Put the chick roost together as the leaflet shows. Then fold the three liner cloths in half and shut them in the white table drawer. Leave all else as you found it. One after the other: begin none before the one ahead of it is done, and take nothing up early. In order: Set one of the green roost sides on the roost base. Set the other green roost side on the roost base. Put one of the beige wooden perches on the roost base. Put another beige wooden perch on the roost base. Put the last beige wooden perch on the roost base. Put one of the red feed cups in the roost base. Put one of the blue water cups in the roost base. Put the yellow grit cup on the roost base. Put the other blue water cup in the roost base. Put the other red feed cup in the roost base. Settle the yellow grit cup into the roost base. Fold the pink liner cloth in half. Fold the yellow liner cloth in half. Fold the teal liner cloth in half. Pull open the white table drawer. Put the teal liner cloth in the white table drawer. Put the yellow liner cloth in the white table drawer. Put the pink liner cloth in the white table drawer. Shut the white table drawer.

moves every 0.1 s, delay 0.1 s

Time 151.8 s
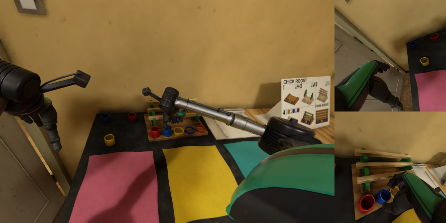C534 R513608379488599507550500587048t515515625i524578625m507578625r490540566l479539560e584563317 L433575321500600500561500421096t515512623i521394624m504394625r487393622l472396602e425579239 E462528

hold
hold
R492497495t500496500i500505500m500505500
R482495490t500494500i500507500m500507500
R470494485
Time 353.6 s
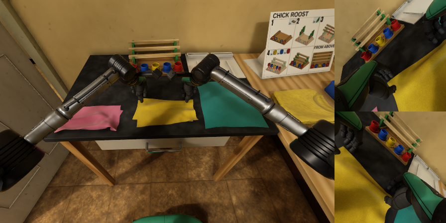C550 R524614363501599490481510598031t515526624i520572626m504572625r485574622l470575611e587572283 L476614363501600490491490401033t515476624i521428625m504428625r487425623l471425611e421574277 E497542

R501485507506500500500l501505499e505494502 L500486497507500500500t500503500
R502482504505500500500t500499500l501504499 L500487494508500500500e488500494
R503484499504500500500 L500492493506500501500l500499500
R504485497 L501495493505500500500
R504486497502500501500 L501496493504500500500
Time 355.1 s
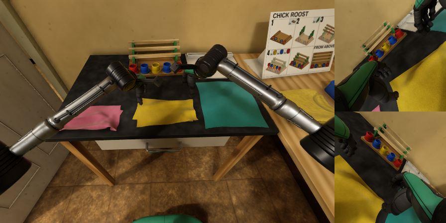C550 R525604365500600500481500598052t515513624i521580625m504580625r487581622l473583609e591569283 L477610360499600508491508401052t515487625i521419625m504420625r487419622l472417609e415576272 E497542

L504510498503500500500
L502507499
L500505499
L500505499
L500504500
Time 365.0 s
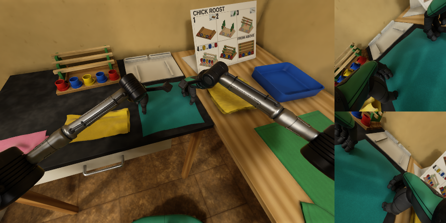C550 R526617367499600501461499592041t515514625i521570625m504572625r487571622l472573609e592572281 L478617354500600501516501401041t514486624i521430625m504429625r487429622l472428609e420581271 E497542

Rt502524496i499490498m500495499 Lt503476496i500510498m500504499
R501503500t503534491i499486496m500493497 Lt504465492i500515496m500506498l500504500
Rt502531492i499488497m500492498r500497500l500497500 Lt503469491i500513496m500508497r500504500l500504500
Rt501516495i500491498m500492499r500495500l500494500 Lt501486496i500508498m500508499r500506500l500506500
Rt499500501i500497500m500495500r500494500l500493500 Lt499502502i500502501r500507500l501506500
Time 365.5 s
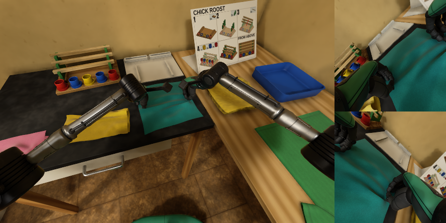C550 R527618367499600501461499592000t517545617i520556622m504563623r487565622l472567609e592572280 L478618354500600502516502401000t517455618i521445622m504436623r487436622l472434609e420581270 E497542

R500501499t500504500i500493499m500494500r500494500l500494500 Lt500496500i499506499m500507500r500505500l501505500
R500502499t501508498i500491498m500493499r500494500l500495500 Lt501491497i499509498m500508499r500505500l500505500
Rt501511496i500491497m500493498r500495500l500496500 Lt499509505i500497503m500500502r500504500l500504500
R501503499t501512495i500489496m500492498r500495500l500495500 L499503499t499508505i501498502m500501502r500505500l500505500
R500504499i499488496m500493499r500496500 Lt499506504i501500501m500502501r500505500l500505500
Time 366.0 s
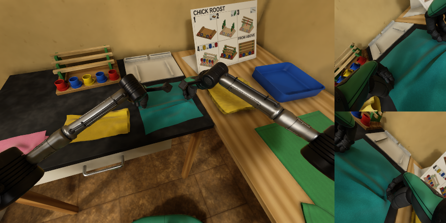C550 R527618367499600502461498592000t516546619i521554623m504556623r487556622l472558609e592573280 L478618354500600502516502401000t516459622i520446624m504441624r487444622l472442609e420581270 E497542

Rt502512495r500497500l501497500 Lt500499502i501502501m500503501r500505500l500505500
Rt502513494i499486495m501494498r500497500l501497500 L500505500t500498501m500504501r500506500l500505500
Rt502514494i499486495r500497500l500497500 Lt500497500i500504500m500505500l500505500
Ri499485494m500494498l500497500 L500505499t500495500i500505499m500500499
R500504499t502515493m500494498r500498500 Lt500494500i500505499
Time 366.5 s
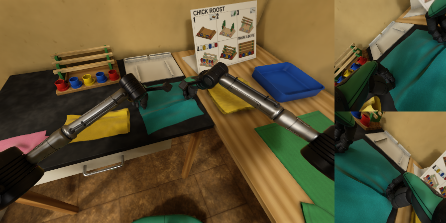C550 R526618368499600502461498592000t516546620i520553625m505552623r487550622l472552610e592573280 L478617355500600502516502401000t515461625i521448626m504443626r487452622l472450609e420581271 E497542

Ri499485494m500494498r500498500l500498500 L499504499t500493500
Rt502516493i499484494 Lt500493499i499503499r500499500l500499500
Lt501485494i498509497m500504499
R500501501500500500500t503517492i501483493m501494497r500499500l500499500 L500501501t502473488i497516493m500509498r500501500l501500500
Rm501493497 L500500501500500500500t503467484i497520491m500510497l500501500
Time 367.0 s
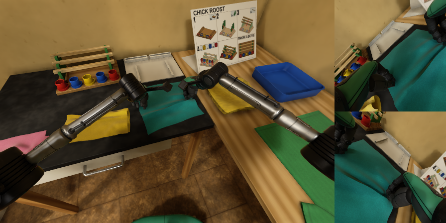C550 R526618367499600502461498592000t515546620i519553625m504551624r487548622l472550610e592573280 L479617354500600502516502401000t515456625i522448626m504445624r487452622l472450609e420581271 E497542

Rr500499500 L500500502
Rt503518491i501483493 Lt505474487i496516492
hold
Ri500482493 Lt506476488
Rt502519491
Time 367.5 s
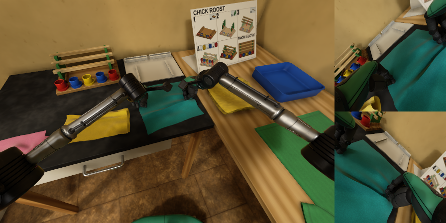C550 R526617367499600502461497592000t516546621i523551625m505550624r487547622l472549610e592573280 L478617354500600502516502401000t512449623i521452625m503445625r487453622l472452609e420581270 E497542

Rm500493497
Lt507475487i498516492
hold
R501500500t503519492 L500499500t506477488i498515493r500499500l500499500
R501494500t501505498i499498499m500504500r499508501l498507501 L499493500t504493496i498504498m501499499r500492501l498491502
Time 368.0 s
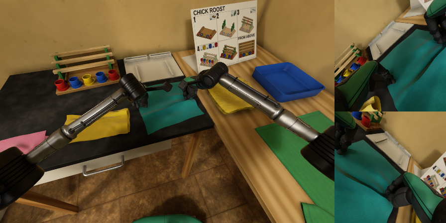C550 R526617367499600502461497592000t515545621i522551626m504549625r487547622l472549610e592573280 L479617354500600502516502401000t513448622i522453624m503445625r487453622l472451609e420581270 E497542

R501488501499500499500t500483502i501515501m500521502r498524501l498520502 L499487500t503514502i499484502m500484500r499476502l498478502
R500484501t500470503i501527501m500525502r500531500l500527500 L499483499t502536503i500472502m500479501r500470501l500471500
R500485499t500471503i500522500m500525500r501521499l502525498 L500485497500501501500t503532503i500472501m500483500r500479500
R501490494503500501500t500481501i499514498r502509499 L506490491503501501500t502527501i499485500m501488500r501492498l502490499
R501496490505501502500i499506498r501505499l501507499 L513496485505500502500i499491499r501494498l502494499
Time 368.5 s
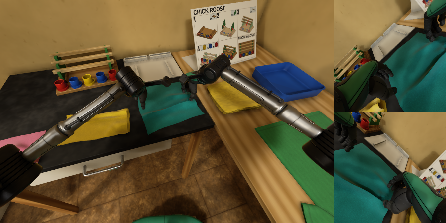C550 R526612367499600502461498592043t515518625i522576627m504577626r487577622l472579610e593571281 L478611353500600502515502401038t514478625i521426626m503425625r487424623l471422610e420580271 E497542

R500499487506501502500 L516500482506500502500t500506499l501496499
R500499488506500502500 L515500483506500502500
R500503492504499501500 L509504488504500501500r500499500
R501507496 L504506494
R501508497 L501509497
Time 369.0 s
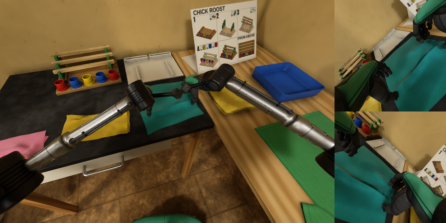C550 R526612362497599511461489591052t515513624i521580625m504580625r488581621l472583609e598573275 L484611346497599512515512402052t515487624i521420626m504420626r488419621l472417609e420583269 E497542

R501509497 L500508498
R501508497 L500508498
R501507498 L500506498
L500504498
hold
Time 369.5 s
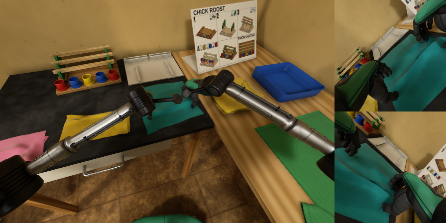C550 R527616361497599511461489591052t515513624i521580625m504580625r488581621l472583609e599574274 L485615345497599511515512402052t515487624i521420626m504420626r488419621l472417609e420584267 E497542

hold
hold
R500500499
hold
hold
L499500499
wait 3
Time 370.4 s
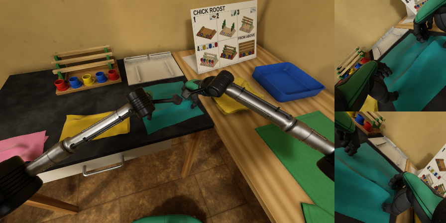C550 R527616361497599511461489592052t515513624i521580625m504580625r488581621l472583609e599574274 L484615345497599511515512402052t515487624i521420626m504420626r488419621l472417609e420584266 E497542

R500500500
R500501500 L500501500
R500502500 L500502500
R500502500 L500502500
R499502500 L501501500
L501501500
R500501499 L500501500
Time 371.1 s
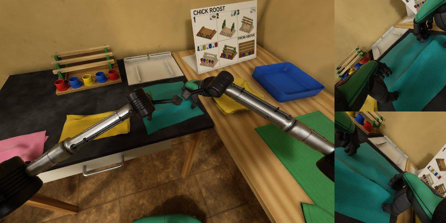C550 R527616361497599511461489592053t515513624i521580625m504580625r488581621l472583609e599574274 L484616345497599511515512402052t515487624i521420626m504420626r488419621l472417609e420585266 E497542

R501501497t500501500 L499501499
R502501493 L500501498
R503501490 L500501496
R503501488 L500501495
R503501487t501496500 L499501494
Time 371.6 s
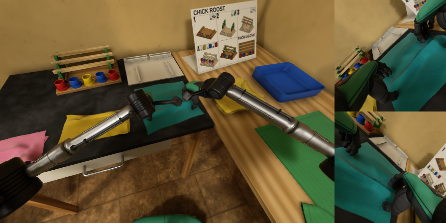C550 R528617359497599511461489592049t515516624i521580625m504580625r488581621l472583609e600574272 L485617344497599511515512402050t515485624i521420626m504420626r488419621l472417609e420585266 E497542

R503501487 L499501494t500503501
R503502487t501495500 L499501494t500504501
R504502488t501494501 L499501494t499505501
R503502490 Lt499507501
R502502492t501493501 L500502497t499507500
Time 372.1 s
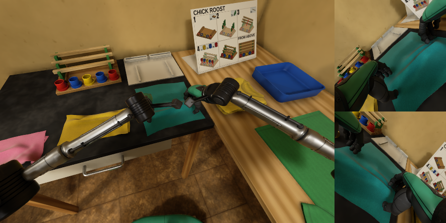C550 R529617353497599511461488591049t515517624i521581625m504580625r488581621l472583609e604574268 L484616342497599512515512402048t516483625i521420626m504420626r488419621l472417609e419585265 E497542

Rt500493500 L500502498t499508500
Rt500492500
Lt499509500
Rt500492500i499499500
Lt499509500
Rt500492501i499499501
Lt499509500
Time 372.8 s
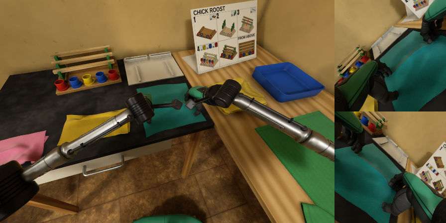C550 R529616351496599511461489592051t515514624i521580625m504580625r488581621l472583609e605574267 L484616341497599511515512402051t515486624i521420626m504420626r488419621l472417609e419585264 E497542

R501501499 L500501499
R501496500498500499500 L500496500497500500500
R501489501495500498500 L500491500495500499500
R500483503494500498500t500496499i500498499r500498500l500498500 L499486502494500498500t500502500
R499482504494500498500t501512499i500493499m500497500r500494500l500494500 L499486503494500499500t501495500
R498487510t500499499i501501499m501500500r500501500l500501500 L497489509496500499500t501494500
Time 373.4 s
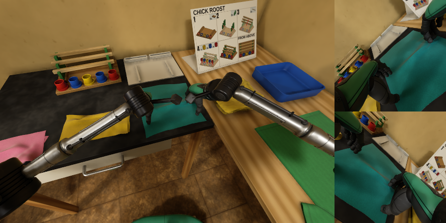C550 R530613351499600505461495592058t515507625i520579626m504580625r488580621l472582609e604572270 L484614341498600505515506401059t514494625i521420626m504420626r488419621l472417609e419584266 E497542

R497494518t500503500i501503500r500502500 L496495514t501495500
R498498522t499500500m500501500 L494498518t500497500
R497498522t500503500 L494499518
R497498522i500501500 L494499518
R497498521 L494499517
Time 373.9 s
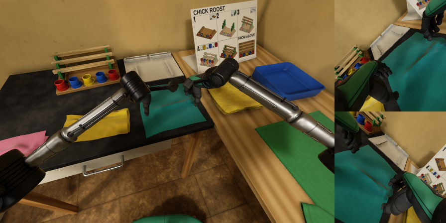C550 R529609360500600502461498592053t515512625i521580625m504580625r488580621l472583609e598571276 L482611348499600501515502401052t515487625i521420626m504420626r488419621l472417609e421582269 E497542

R498499514 L496499511
hold
hold
hold
hold
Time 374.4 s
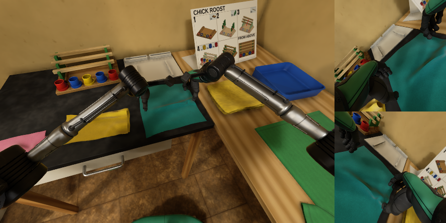C550 R528609366500600502461498592052t515513624i521580625m504580625r488580621l472583609e594571279 L480610353499600502515502401052t515487625i521420626m504420626r488419621l472417609e422581271 E497542

hold
hold
R499500499
hold
hold
hold
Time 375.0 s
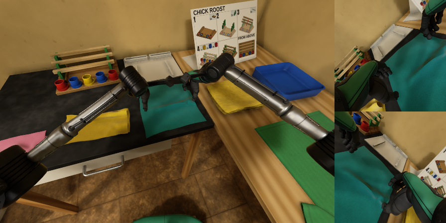C550 R528609365500600502461498592052t515513624i521580625m504580625r488580621l472583609e594571279 L480611353499600502515502401052t515487625i521420626m504420626r488419621l472417609e422581271 E497542

R500503500 L500503500
R500509499 L500508500
R500515497 L500512499
R500517497 L500513499
R500515498500501500500 L500511500
R500512499 L500510500
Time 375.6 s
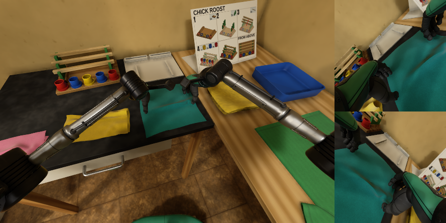C550 R528614365500600502461498592052t515513624i521580625m504580625r488580621l472583609e594573278 L480615352499600502515502401052t515487625i521420626m504420626r488419621l472417609e422582270 E497542

R500508499 L500508499
R500505500 L500505499
L500504500
R500503500
L499503500
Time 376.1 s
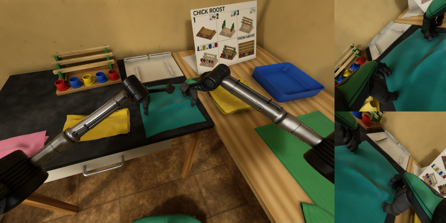C550 R528617365500600502462498592052t515513624i521580625m504580625r488580621l472583609e594574278 L480617353500600502515502401051t515486624i521420626m504420626r488419621l472417609e422583270 E497542

R500502500 Lt501500500
L499502500
Lm499500500
L500502500
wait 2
Rt500506500i500494500m500495500r500495500l500495500 Lt500495500i500506500m500506500r500506500l500506500
Rt500511500i500489500m500489500r500489500l500489500 Lt500489500i500511500m500512500r500511500l500511500
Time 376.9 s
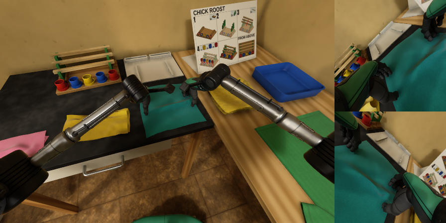C550 R527617365500600502462498592052t515513624i521580625m504580625r488580621l472583609e594574278 L480617353499600502515502401052t515487624i521420626m504420625r488419621l472417609e422583270 E497542

R500502500501500501500t500512500i500488500m500488500r500488500l500488500 L500503500501500501500t500488500i500512500m500512500r500512500l500512500
Rt501505500i500499500m500499500r500495500l500495500 L499503500502500501500t501500500i500506500m500506500r500505500l500505500
R500502501502500500500t502518497i499494499m500498499r500496500l501496500 L499503501t501494499i500504499m501502499r500506500l500506500
R500502502502500500500t501504499i500498500m500499500r500497500l501497500 Lt502481496i500509497m501504498r500506500l500506500
Rt501515497i500492498m500494499r500495500l500494500 L499503501501500500500t503469492i500514496m500507497
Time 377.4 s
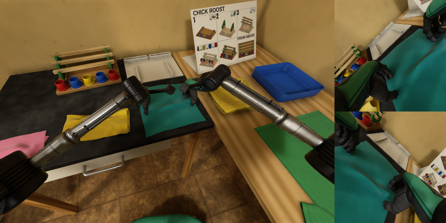C550 R527617364499600503462497592032t515523624i521568625m504570625r488568621l472571609e594574278 L480617353499600503515503401036t514483624i521433625m504432625r488433622l472431609e422583269 E497542

Rt500498501i500500501m500499501r500501500l500500499 L499502501t501493499i500501500m500501500r500501500l500501500
Rt500506500i500499500m501500500r500499500l500498500 Lt501494499i500504500m500504500r500505500l500504500
Rt501516497i500494499m500497499r500497500l500498500 Lt500495499i500506499m500505500r500506500l500505500
Rt502525492i500487496m500493498r500495500l500496500 Lt500495499i500505499m500504500l501505500
Rt502519495i500491498m500494499r500496500l500496500 Lt500501501i500502501m500503501r500504500l501505500
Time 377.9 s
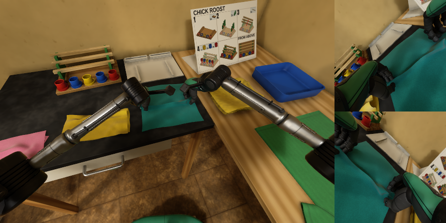C550 R527617364499600504462496592016t515533623i521562624m504566624r488564622l472566609e595574277 L480618352499600504515504401004t516461620i521445623m504440624r488441622l472438609e422583269 E497542

Rt500504499i500497500r500496500l500496500 Lt499505502i500499501r500504500l500504500
Rt500498502r500496500l500496500 Li500500501l500504500
Rt499496502i500499501m500499501r500496500l500496500 Lt499508503i500490502m500493501r500491500l500493500
Rt499495502i500500501r500497500 Lt499509502i500488501m500489500r500488500
Rm500499501r500497500l500497500 Lt500509502i500490501m500488501r500489500
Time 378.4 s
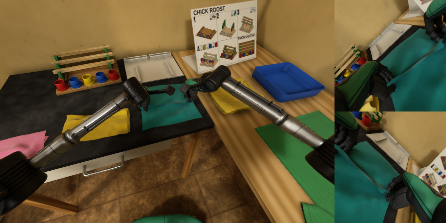C550 R527618364499600504462496592005t516539622i521557624m504561624r488558622l472560609e595574277 L480618352499600504515505401012t515466623i521440625m504438625r488440622l472439609e422583269 E497542

Rt500496501 Lt500509501m500495500l500493500
Rr500498500l500498500 Lt500509501m500501500
Rt500498501m500499500 Lt500502501i500502500m500501500r500502500l500503500
R500501499501500500500t501507499i500496499m500497499 L500501499501500500500t500498501i500505500m500505500r500505500
R500502499502500501500t502516494i499491497m500494498 L500501499502500501500t500498501i500506500r500505500
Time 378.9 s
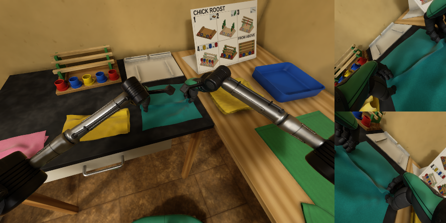C550 R527618364499600504462496592008t516536623i521557625m504561625r488555622l472557609e595574277 L480617353499600504515505401023t515471624i521434626m504431625r488433622l472434609e422583269 E497542

R500503499502500501500t503524490i499487495m500492497r500499500l500499500 L500502499502500501500t500497501i500506500m500505500r500505500l500506500
R500502500502500501500i499488495m500493497r500498500l500498500 L500502500502500501500t500497500i500506500m500505500r500505500l500506500
R500502500 Lt500496500i500506500m500505500r500505500l500506500
Rt503521490i499486495m500494498l500498500 Lt500495500i500506500m500505500r500505500l500506500
Rr500499500 Lt500494500i500506500m500505500r500505500l500506500
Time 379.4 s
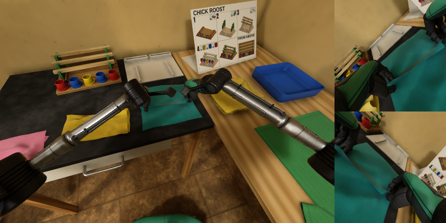C550 R527618364498600508462492592000t516541622i521556624m504556623r488553622l472555609e596575276 L480617352498600507515508401011t515468625i521443626m504440625r488442622l472443609e421584269 E497542

R500503501m500494498r500498500 Lt500493499i500506499m500505500r500505500l500506500
Rt503522490i500485494l501499500 Lt500492499i500507499m500505500r500505500l501505500
Rm501494498 Lt501491499i500506499m500505500r500506500
Ri499484494r500499500l500498500 Lt501496499m500505500r500506500
Rm500493498r500499500 Lm500505500
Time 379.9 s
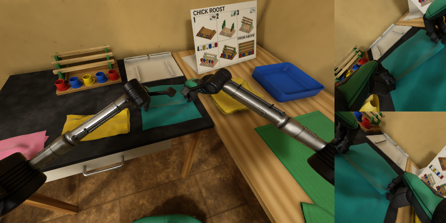C550 R527618365498600508462492592000t516542622i522555625m504555624r488551622l473553609e595575276 L480617352498600507515508401002t514465626i521450626m504447625r487450622l473451610e421584269 E497542

Rr500499500 Li500502500m500505500
Rt503523489i500483493r500499500 Lt501488497i500504499m500501499
Rt504524489r500499500l500499500 Lt502476492i499510496m500502497
Rm501493497r500499500 Lt504466486i498516493m501505496
Lt504465485i497518492m501507496
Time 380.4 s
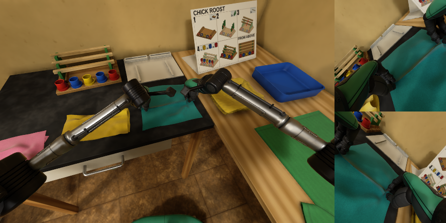C550 R527618365497600508462492592000t515541622i520555625m504554624r488550622l472552609e596575276 L480617353498600507515508401000t515464625i522450626m504449625r488453622l473451610e421584269 E497542

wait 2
Lt504466484m500509495
R501503500 L500502500
R500501500 L500500500
R500499500 L500498500
R500497500 L500497500
R501494500 L499494500
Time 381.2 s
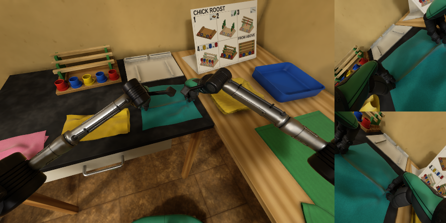C550 R527617364498600508462492592000t515542623i520555626m504554624r488549622l472551609e596575276 L480617352498600507515508401000t515463625i522450625m504448625r488453622l473451610e421584268 E497542

R500489500 L499490500
R500486500r500499500 L499487500
R500486500 L500487500
R500489500 L500489500
R500493500 L500493500
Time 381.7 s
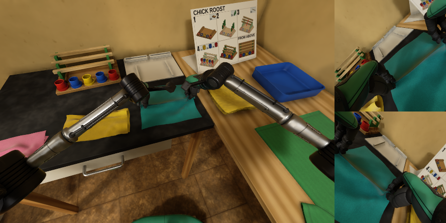C550 R527612364498600508462492592000t515542623i521555626m504554624r488549622l472551609e596573276 L480612352498600507515508401000t515463625i522450625m504448625r488453622l473451610e421582269 E497542

hold
hold
hold
R501489500 L500490500
R501478500 L501479499
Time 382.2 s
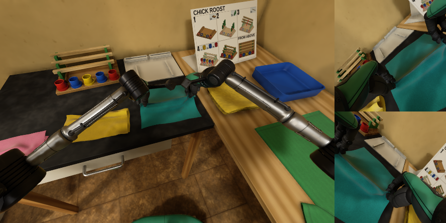C550 R527611364498600507462492592000t515542623i521555626m504554624r488548622l472551609e596573277 L480610352498600507515508401000t515463625i522450625m504448625r488453622l473451610e421582270 E497542

R500472501 L501472499
R500474500 L501473499
R500473500 L500473500
R500472500 L500473499
R500472501 L500474499e500489509
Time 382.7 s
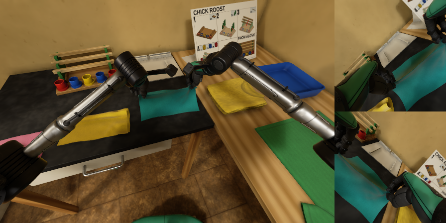C550 R528597365498600508462492592000t515542623i521555626m504554624r488548622l472551609e597569279 L480596352498600507515508401000t515463625i522450625m504448625r488453622l473451610e422579273 E497542

R500473500 L500473499
R500474498 L500474498
R500476496 L500476496
R500477496 L500477494
R501479495 L501478492
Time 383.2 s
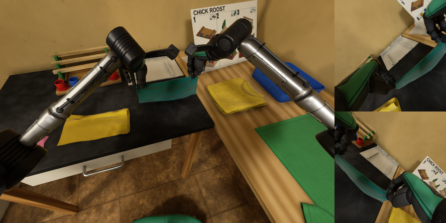C550 R528584364498600508462492592000t515542623i521555626m504554624r488548622l472551609e597565282 L480584351498600507515508401000t515463625i522450625m504448625r488453622l473451610e422574277 E497542

R501484491499499499500 L502484488499499500500
R503492486 L503492484
R504497483498498499500e511496494 L504497481498498499500
R503497482 L504497480498498499500
R503496482497498499500 L504497480498498499500
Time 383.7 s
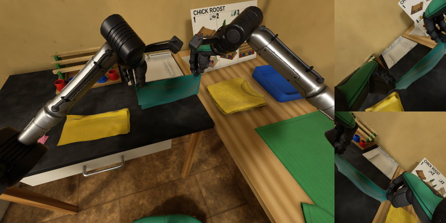C550 R529578358499600506460494591000t515542623i521555626m504554624r488548622l472551609e599563281 L482578344498600506517506402000t515463625i522450625m504448625r488453622l473451610e423573278 E497542

R504497482 L504497480498499500500
R504499482 L504499481498499500500
R503502482 L503501481
R503503482 L503503482
R504503482 L503503482
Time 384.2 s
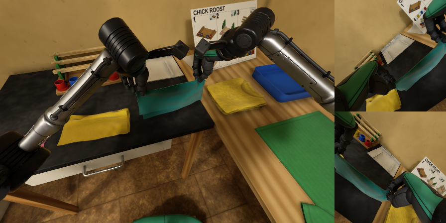C550 R530578348499600504459496591000t515542623i521555626m504554624r488548622l472551609e604562278 L484577333499600504519504402000t515463625i522450625m504448625r488453622l473451610e424576277 E497542

R504502482 L503503482e496502497
R504503482 L503503483e493498499
R502502488 L502501489e494497500
hold
hold
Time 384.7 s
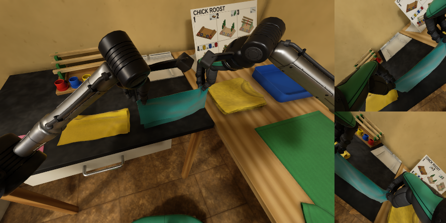C550 R532579341499600504459496591000t515542623i521555626m504554624r488548622l472551609e609562272 L485579326499600504519504402000t515463625i522450625m504448625r488453622l473451610e422576276 E497542

hold
L500500500
R500499500
hold
hold
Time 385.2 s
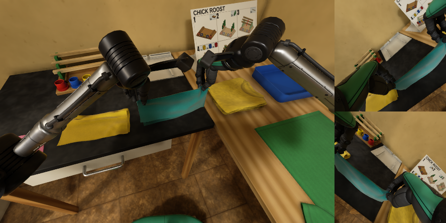C550 R532579341499600504459496591000t515542623i521555626m504554624r488548622l472551609e609562272 L485579326499600503519504402000t515463625i522450625m504448625r488453622l473451610e422576276 E497542

hold
hold
hold
hold
hold
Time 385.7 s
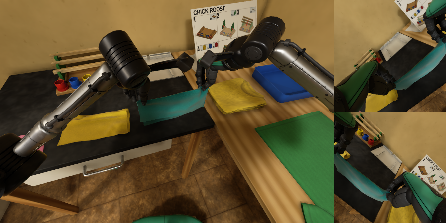C550 R532579341499600504459496591000t515542623i521555626m504554624r488548622l472551609e609562272 L485579326499600503519504402000t515463625i522450625m504448625r488453622l473451610e422576275 E497542

hold
hold
hold
hold
hold
